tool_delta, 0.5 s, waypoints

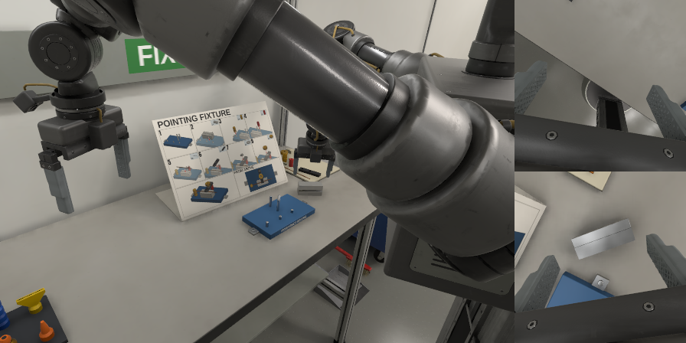R 198 485 960, 3 96 27, 100 0 -10, 96. L -247 273 461, 0 100 0, 38 0 93, 110. Base. Camera 575, 2 46 89, 100 -4 0

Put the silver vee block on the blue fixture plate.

R489504566505517486500 L500500500 B500500500
